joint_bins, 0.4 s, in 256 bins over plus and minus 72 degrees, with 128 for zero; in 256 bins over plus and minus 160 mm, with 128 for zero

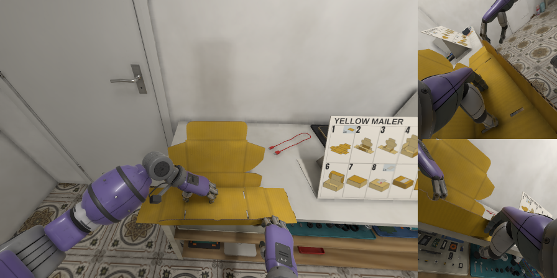R joints 5 36 -44 133 127 70 -99, 343 -144 797, 46 -4 -89, 86 -24 45, 35, tips 15 22 124, 21 71 125, 4 72 125, -12 72 122. L joints 54 33 -44 100 66 -68 -47, 445 62 777, 6 0 -100, -9 100 -1, 72, tips 12 -3 125, 19 -89 125, 4 -91 125, -13 -92 122. Torso joints 426. Base. Camera 170 6 1315, 75 6 -66, 8 -100 0

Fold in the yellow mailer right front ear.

150 117 132 131 167 148 101 93 128 128 128 128 129 128 128 128 128 128 128 128 128 128 128 128 128 128 128 197 128 128 128 128 128 128 128 128 128 128 128 128 128 128 128 128
